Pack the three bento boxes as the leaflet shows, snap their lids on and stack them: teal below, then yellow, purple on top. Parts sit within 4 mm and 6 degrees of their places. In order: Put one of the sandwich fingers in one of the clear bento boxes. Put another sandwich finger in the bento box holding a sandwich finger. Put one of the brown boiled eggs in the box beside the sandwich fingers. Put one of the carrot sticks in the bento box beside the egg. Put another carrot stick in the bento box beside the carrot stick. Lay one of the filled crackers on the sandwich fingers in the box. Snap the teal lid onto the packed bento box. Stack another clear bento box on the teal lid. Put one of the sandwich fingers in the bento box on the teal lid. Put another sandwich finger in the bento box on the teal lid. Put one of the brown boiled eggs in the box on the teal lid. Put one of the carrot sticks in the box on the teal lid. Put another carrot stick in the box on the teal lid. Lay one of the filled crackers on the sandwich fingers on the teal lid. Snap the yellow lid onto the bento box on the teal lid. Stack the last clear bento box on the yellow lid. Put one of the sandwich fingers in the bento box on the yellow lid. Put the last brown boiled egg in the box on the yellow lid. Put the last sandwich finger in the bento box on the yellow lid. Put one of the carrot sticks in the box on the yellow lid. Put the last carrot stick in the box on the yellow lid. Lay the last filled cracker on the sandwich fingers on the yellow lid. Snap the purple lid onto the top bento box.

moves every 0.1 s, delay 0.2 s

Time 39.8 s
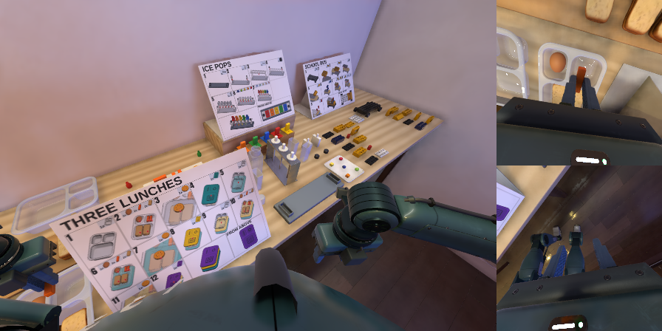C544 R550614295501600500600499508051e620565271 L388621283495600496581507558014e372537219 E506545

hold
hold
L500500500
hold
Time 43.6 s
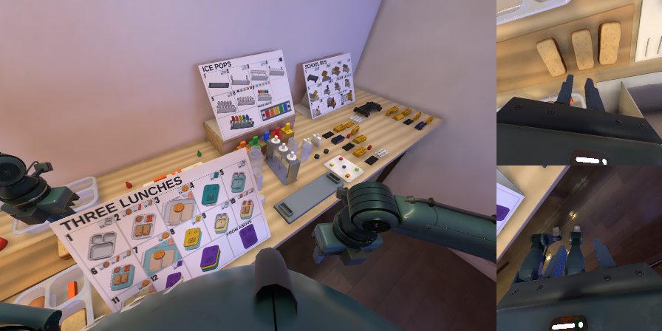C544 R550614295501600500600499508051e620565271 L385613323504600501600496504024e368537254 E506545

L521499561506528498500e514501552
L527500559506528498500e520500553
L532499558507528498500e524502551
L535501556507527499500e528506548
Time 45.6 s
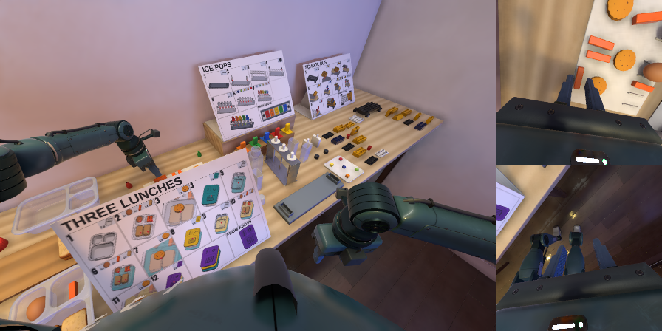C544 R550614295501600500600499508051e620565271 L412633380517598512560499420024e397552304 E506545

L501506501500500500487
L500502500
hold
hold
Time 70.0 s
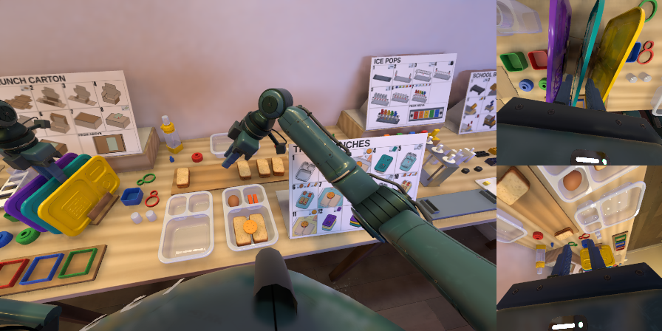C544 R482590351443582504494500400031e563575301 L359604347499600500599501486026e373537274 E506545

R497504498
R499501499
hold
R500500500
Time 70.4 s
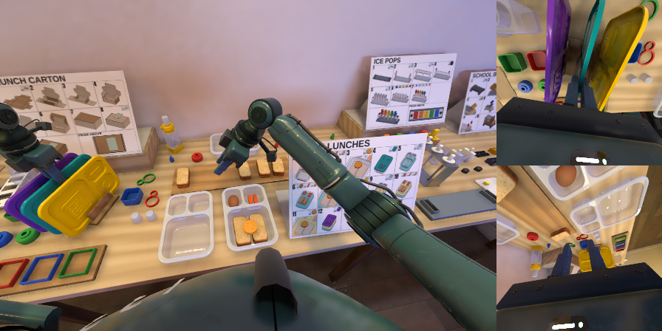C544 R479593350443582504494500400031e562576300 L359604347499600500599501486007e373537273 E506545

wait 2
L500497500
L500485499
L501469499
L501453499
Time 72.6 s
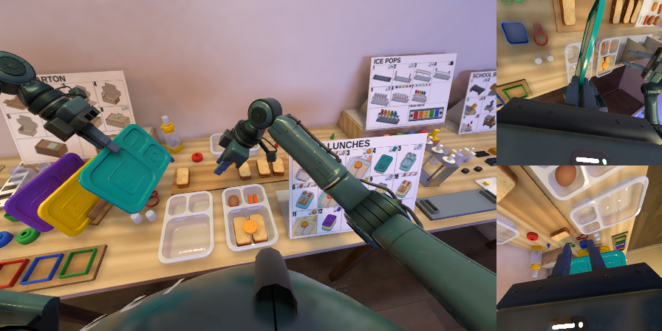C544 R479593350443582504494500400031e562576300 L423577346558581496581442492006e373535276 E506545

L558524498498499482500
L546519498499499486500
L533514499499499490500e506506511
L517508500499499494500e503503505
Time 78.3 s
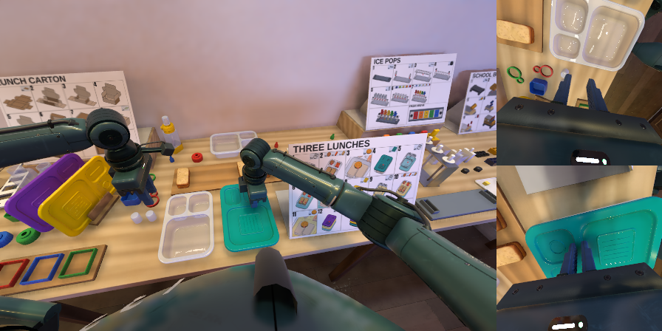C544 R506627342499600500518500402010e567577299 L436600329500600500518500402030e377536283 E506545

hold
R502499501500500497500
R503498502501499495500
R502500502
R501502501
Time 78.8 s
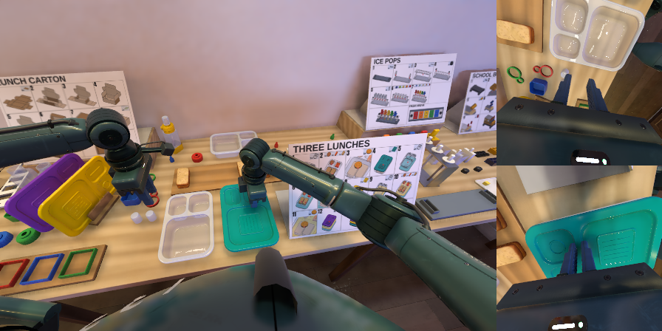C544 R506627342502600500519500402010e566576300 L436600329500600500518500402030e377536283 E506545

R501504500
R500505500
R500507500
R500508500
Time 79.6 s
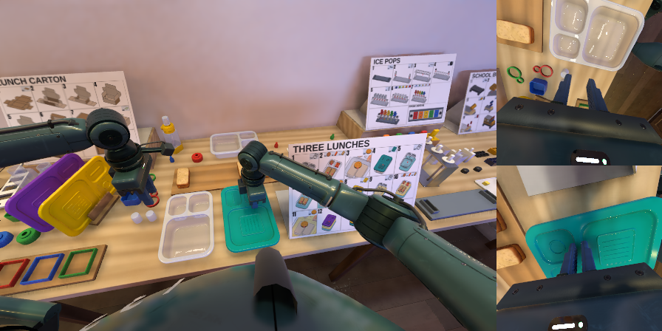C544 R506629343503600501519500402010e566577299 L436600330500600500518500402030e377536283 E506545

R501501500
hold
L500500500
hold
R501501500500500499515
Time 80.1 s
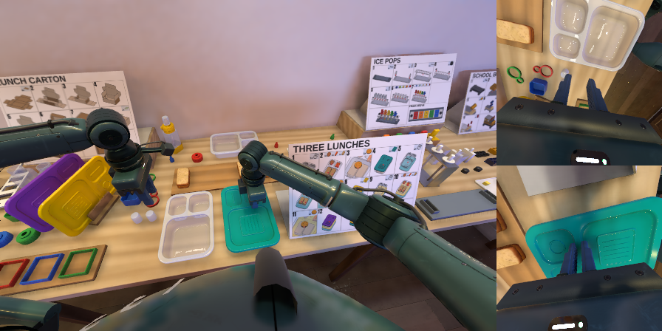C544 R507629342503600501519500402010e566577299 L436600329500600500518500402030e377536283 E506545

R501501500500500499505
R500499500 L502502501
R500487501 L514511503
R500470501 L528521506
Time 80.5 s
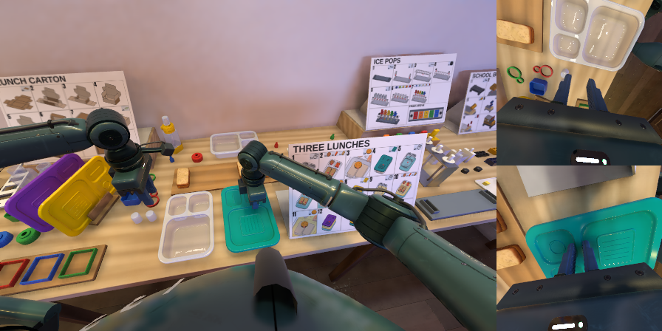C544 R507629342504600501519500402015e566577299 L436601330500600500518500402030e377536283 E506545

R499453500 L541530508
R499441500500500500540e504469516 L547536509
R499436500500500500540e508453521 L539532508
R500436501500500500540e509442520 L525523505
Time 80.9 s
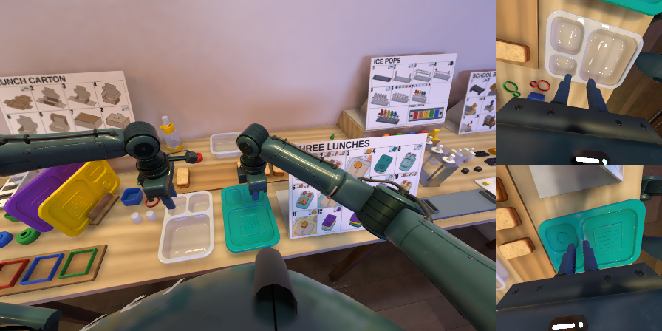C544 R506610342504600501519500402016e567569304 L452613333500600500518500402030e388541298 E506545

R501435501499500500537e507437516 L512514502
R503436503499499500500e508432510 L505506501
R514444512499495500500e511435503 Le501500501
R526454522499491501500e515449497
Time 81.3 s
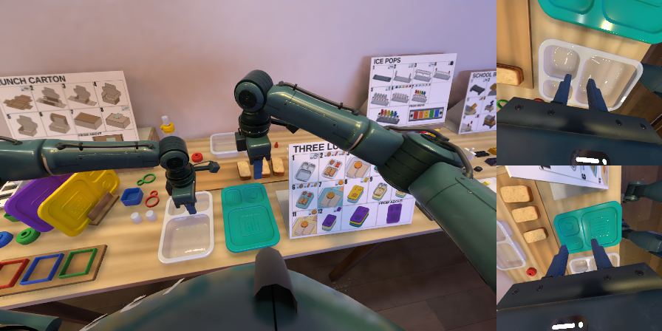C544 R507581343504600501520500402052e571541311 L459620334500600500518500402030e394545303 E506545

R537473531499487501500e515473496
R545491537499485501500e517492495
R549501540499484501500
R550504542500483501500
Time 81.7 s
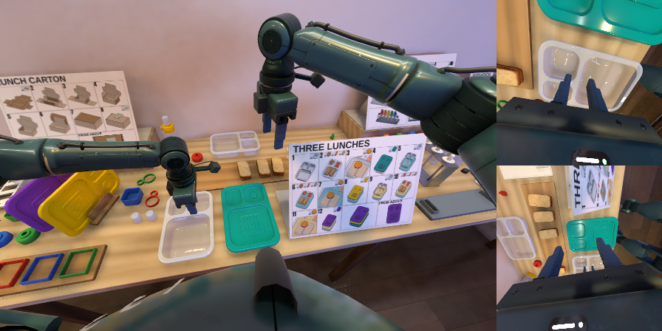C544 R522568356502600500537499407062e578528309 L459620334500600500518500402030e394544303 E506545

R550506541500483500500
R549509540500484500500
R543524536500486501500
R533540528500489500500
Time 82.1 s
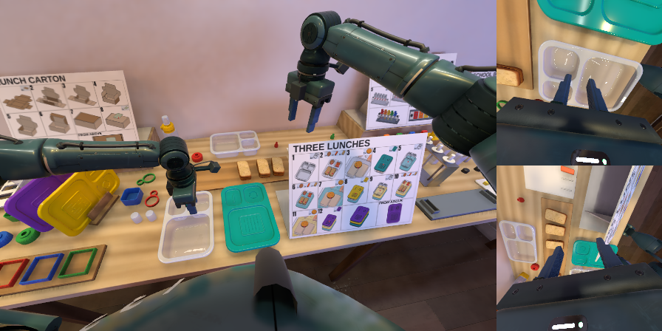C544 R544570374501600499559499419062e579528309 L459620334500600500518500402030e394544303 E506545

R519552517500493499500
R507556507
R501548501501499500500
R500534499
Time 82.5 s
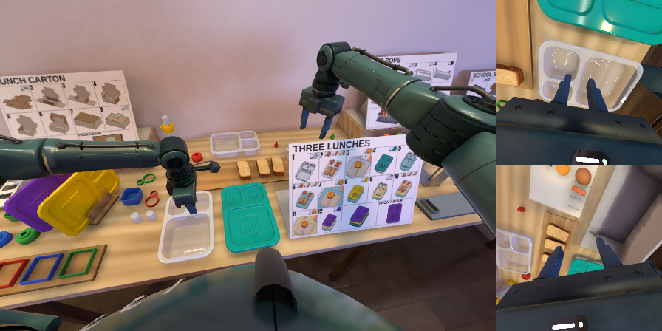C544 R554591382500600499568499426062e574538310 L459620334500600500518500402030e394544303 E506545

R500518500
R499507500
hold
hold
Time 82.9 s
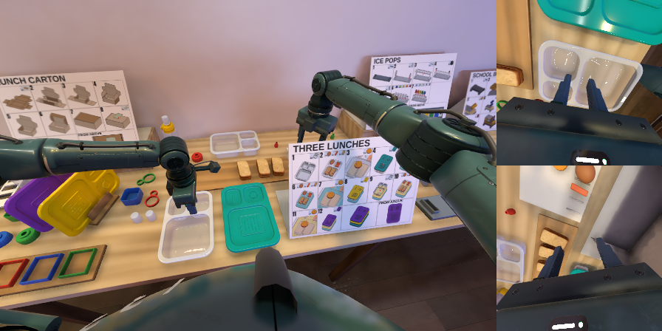C544 R554600382500600499568500427062e575543310 L459620334500600500518500402030e394544303 E506545

hold
L500512500499500500500
L500524500
L500526501
L499521501
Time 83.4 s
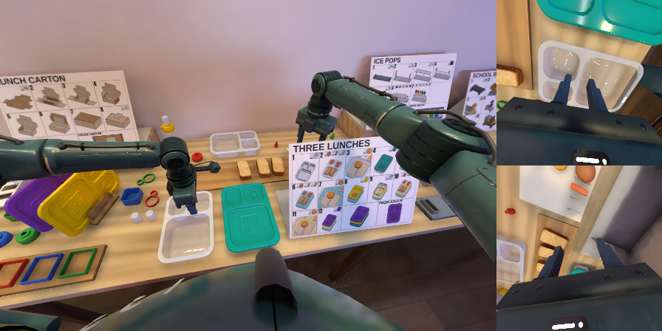C544 R554600382500600500568500427062e575543310 L459623334500600499518499402030e395547304 E506545

L500512501
L500505500500500500470
L501502500
hold
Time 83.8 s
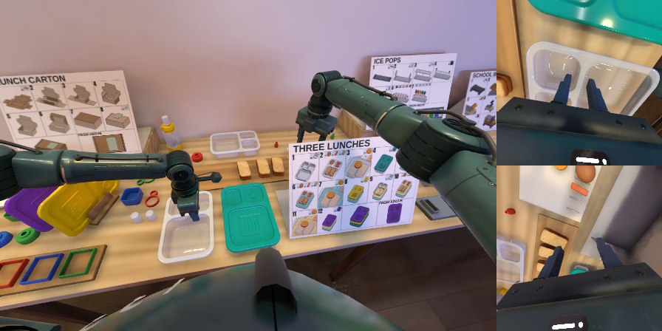C544 R554600382500600500568500427062e575543310 L459631335500600499518499402030e396550304 E506545

L500500500
hold
hold
L500497500
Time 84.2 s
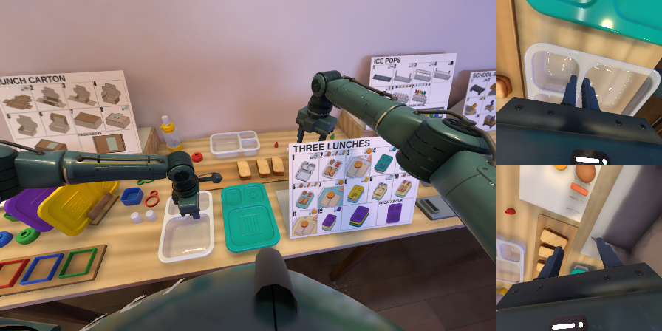C544 R554600382500600500568500427062e575543310 L459631335500600499518499402011e396550304 E506545

L500484499
L501469499e495484499
L508455501499500500500e499479503
L518449504497500500500e509480510
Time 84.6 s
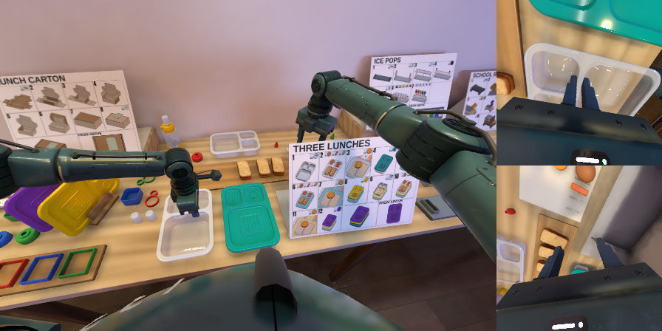C544 R554600382500600500568500427062e575543310 L460624334500600499518499402011e395546304 E506545

L535458508495500499500e526486521
L549473511492500499500e540493528
L557485512491499499500e552499530
L560492512491499498500e556503526
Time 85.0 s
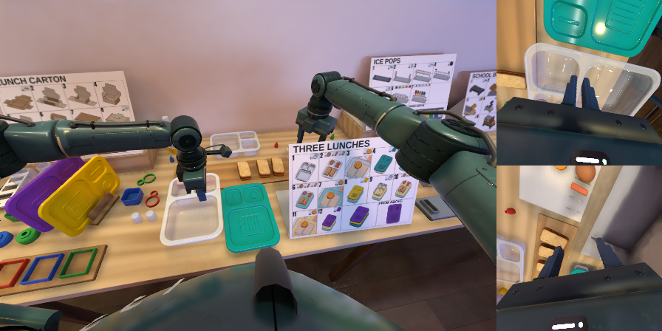C544 R554600382500600500568500427062e575543310 L474607338501600492518492402011e405540312 E506545

L559501513492499498500e557508520
L555507513492499498500e558509515
L539515510495500498500
L520519506498500499500
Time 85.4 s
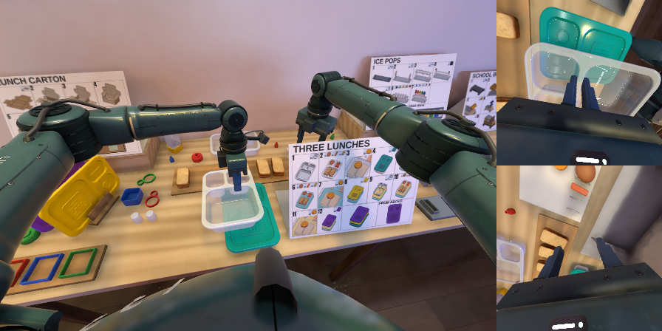C544 R554600382500600500568500427062e575543310 L499606343503597478519477404011e431543321 E506545

L507515502
R500500500 L502507501
hold
L500500500
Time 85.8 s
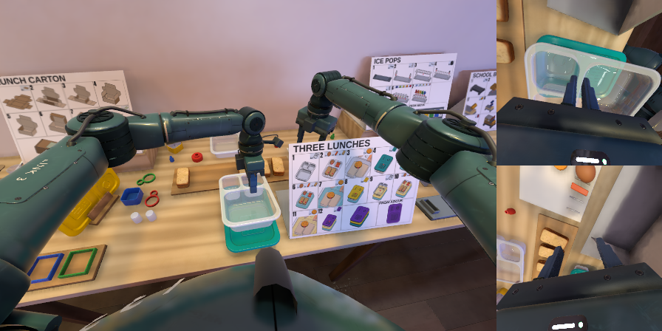C544 R554600382500600500568500427062e575543310 L505612345504597476519475405011e438546322 E506545

hold
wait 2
L501503500499500500500
L502506500
L502507500499501501500
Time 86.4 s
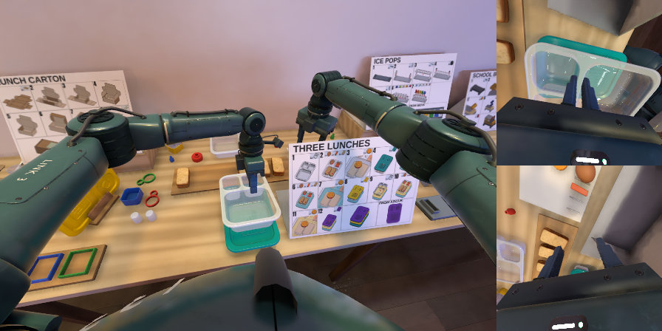C544 R554600382500600500568500427062e575543310 L505612345504597476519475405011e438547322 E506545

L501506501
L500504501502500500500
L500504501505500500500
L500506499508500502500
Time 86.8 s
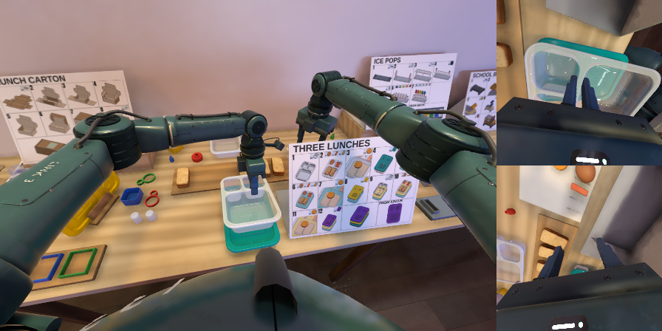C544 R554600382500600500568500427062e575543310 L506615345503597475518475405011e439548322 E506545

L501507498511500502500
L500508497511500502500
L500507497509500502500
L500505498506500502500
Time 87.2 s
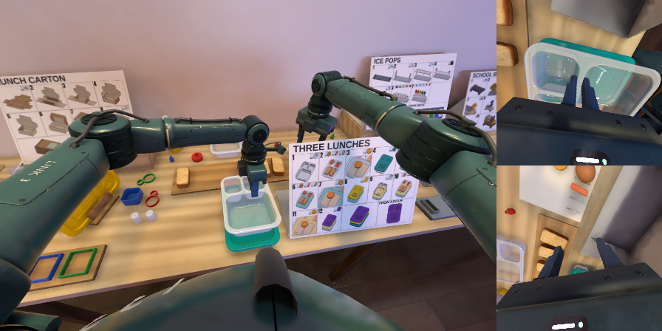C544 R554600382500600500568500427062e575543310 L506617344501599489519489402011e437547322 E506545

L500503499503500501500
hold
L499501500500500500500
hold
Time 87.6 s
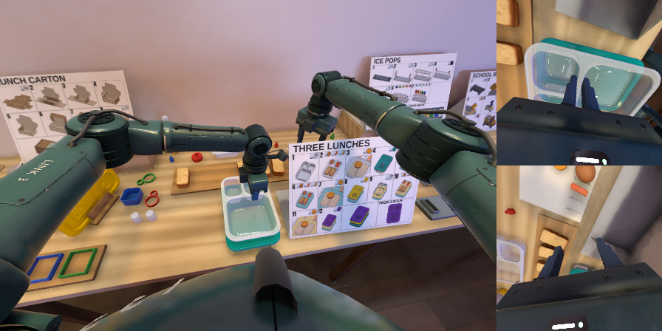C544 R554600382500600500568500427062e575543310 L506619343499600499519499402011e437546322 E506545

hold
L499501500500500500514
L500501500500500500508
hold
hold
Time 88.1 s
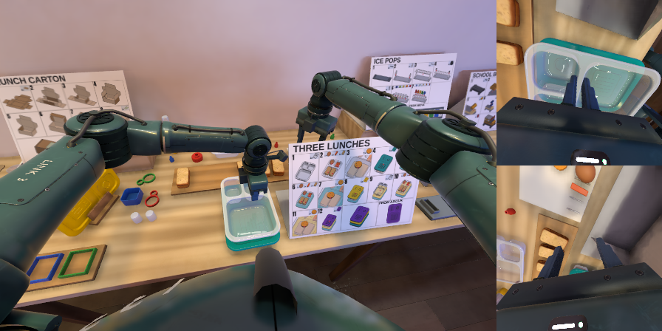C544 R554600382500600500568500427062e575543310 L506619344500600499519499402019e436547322 E506545

L499491500500499500500
L496477501500498500500
L483473509500489500500e485482500
L461484519500475501500
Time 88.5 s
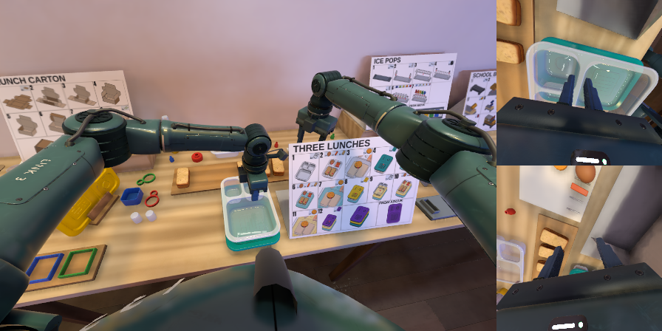C544 R554600382500600500568500427062e575543310 L505614344500600499520499402019e435544322 E506545

L445495527500465500540
L440503530500461500540
L441507530500461500540
L441508531500461500532e472501489
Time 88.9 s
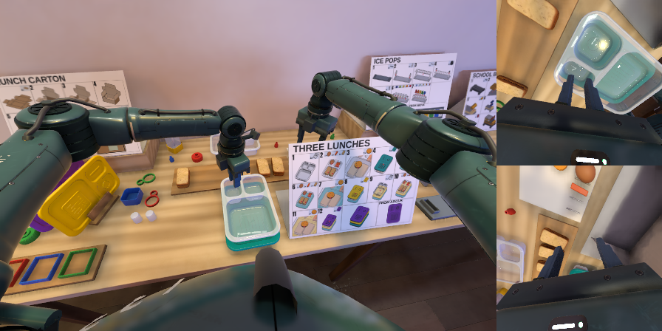C544 R554600382500600500568500427062e575543310 L484611354500600499563499422031e420542319 E506545

L441509531500462500500e476500489
L442509530501462501500e482504491
L442510529501462501500e485505492
L442510528501463500500e489504494
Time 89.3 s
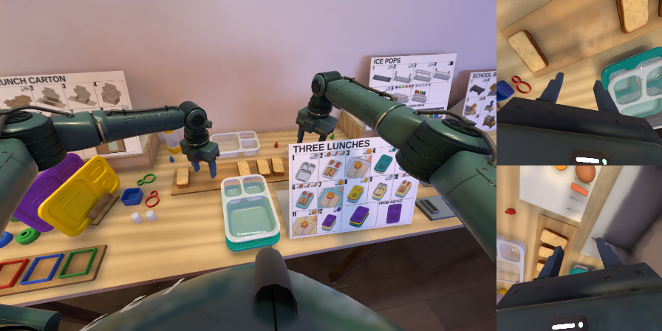C544 R554600382500600500568500427062e575543310 L458615368500600499596500471063e409543314 E506545

L452512523500469500500
L468516516500480500500
L484515509501489500500
L495508504
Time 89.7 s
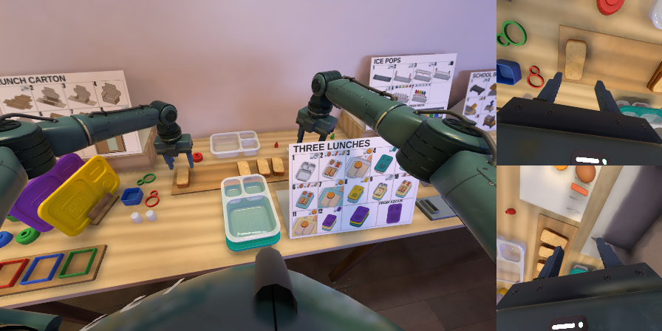C544 R554600382500600500568500427062e575543310 L437620378501600499599499517063e407546312 E506545

L499502502
L500500500500500500500
hold
hold
hold
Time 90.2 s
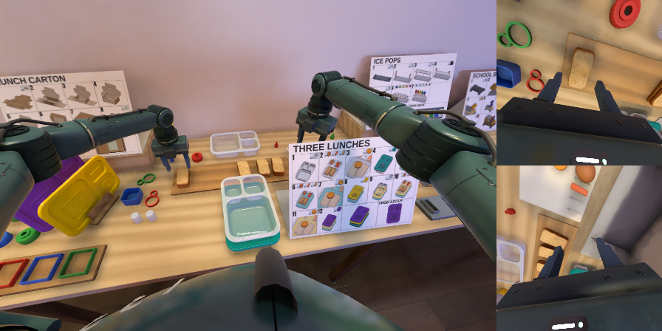C544 R554600382500600500568500427062e575543310 L435622379501600500598499521063e407547312 E506545

L502512501500500501500
L503522502
L502525501
L500520500500499500500
L500513499
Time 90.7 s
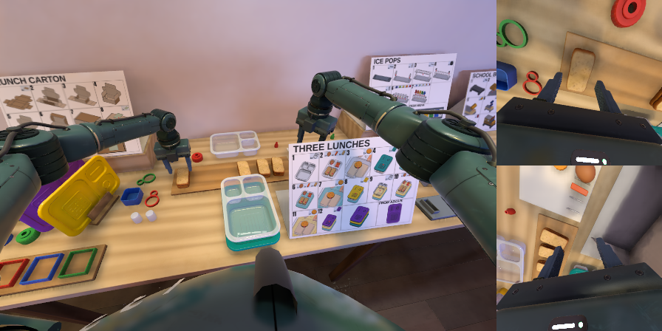C544 R554600382500600500568500427062e575543310 L436629379500600500598500521063e410551313 E506545

L500507500500500500480
hold
hold
hold
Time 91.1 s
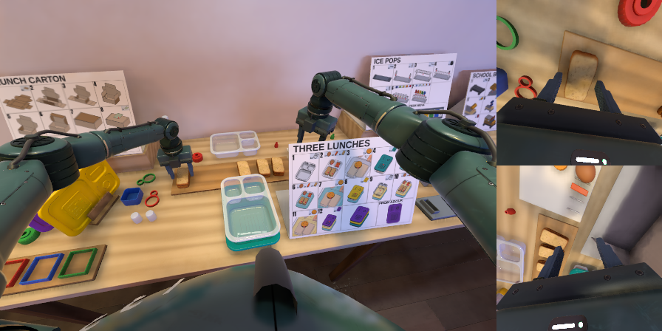C544 R554600382500600500568500427062e575543310 L436634379500600499598500522055e412553313 E506545

hold
hold
L500497500500500500495
L500484500
L502469499500502500500e490481499
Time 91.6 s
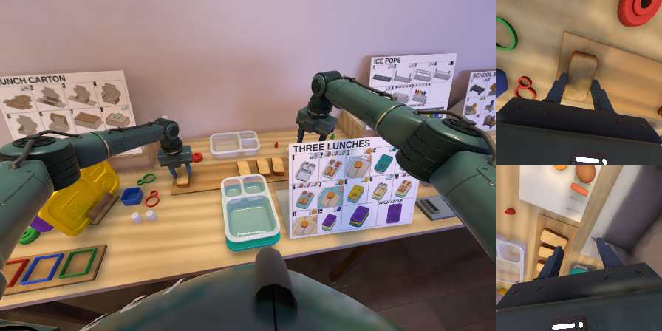C544 R554600382500600500568500427062e575543310 L436633379500600499598500522046e412553313 E506545

L512455495500510500500
L526449491500520500500
L541455485500532500500
L553468479499542500500
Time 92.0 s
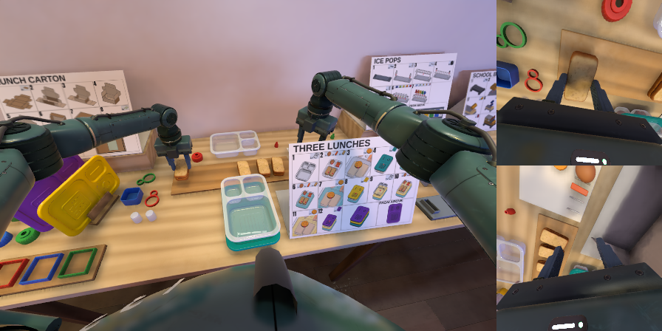C544 R554600382500600499568500427062e575543310 L442615377500600500600500506046e407544313 E506545

L558478476499547500500e517488510
L557482476499546500500e518489509
L547487480500536500500e517493508
L534492485500526500500e515497507
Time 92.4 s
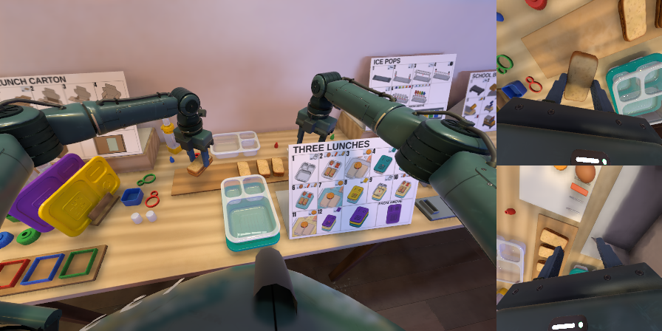C544 R554601382500600500568500427062e575543310 L466605368500600500582500443046e413539316 E506545

L517495493499514499500
L506499497499505500500
L501500499500501500500
L500500500
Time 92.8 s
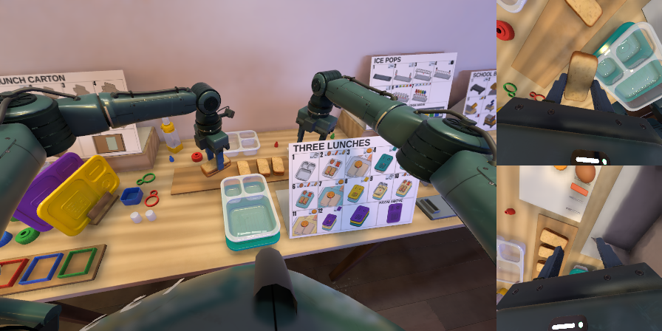C544 R554600382500600500568500427062e575543310 L475601363500600499565500424046e417537318 E506545

hold
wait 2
B500499503
B500496508
B499491514
